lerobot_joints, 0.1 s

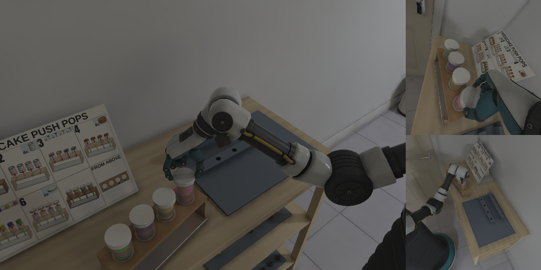R joints 47 -9 72 8 -86 -15, 642 -101 201, -4 7 -100, 92 39 -1, 35, tips 15 12 124, 15 80 125, 6 44 64, -10 42 58, -22 41 52. Torso joints 459. Base. Camera 436 407 803, 22 -73 -65, -96 -30 1
{"j1.pos": 46.6, "j2.pos": -9.3, "j3.pos": 72.4, "j4.pos": 7.9, "j5.pos": -85.6, "j6.pos": -15.1, "grip.pos": 36, "thumb_x.pos": 14.9, "thumb_y.pos": 11.9, "thumb_z.pos": 124.0, "index_x.pos": 15.2, "index_y.pos": 79.6, "index_z.pos": 125.4, "middle_x.pos": 6.4, "middle_y.pos": 44.3, "middle_z.pos": 64.3, "ring_x.pos": -9.7, "ring_y.pos": 41.9, "ring_z.pos": 58.0, "little_x.pos": -21.6, "little_y.pos": 40.8, "little_z.pos": 52.4, "t1.pos": 459.4, "forward.pos": 0.0, "left.pos": 0.0, "turn_left.pos": 0.0}

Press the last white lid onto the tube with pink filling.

{"j1.pos": 46.4, "j2.pos": -9.3, "j3.pos": 73.0, "j4.pos": 7.9, "j5.pos": -85.9, "j6.pos": -15.1, "grip.pos": 21, "thumb_x.pos": 15.1, "thumb_y.pos": 19.1, "thumb_z.pos": 124.1, "index_x.pos": 15.8, "index_y.pos": 71.8, "index_z.pos": 124.8, "middle_x.pos": 6.4, "middle_y.pos": 44.4, "middle_z.pos": 64.3, "ring_x.pos": -9.9, "ring_y.pos": 41.3, "ring_z.pos": 58.4, "little_x.pos": -21.3, "little_y.pos": 40.8, "little_z.pos": 52.3, "t1.pos": 459.4, "forward.pos": 0.1, "left.pos": 0.1, "turn_left.pos": 0.0}
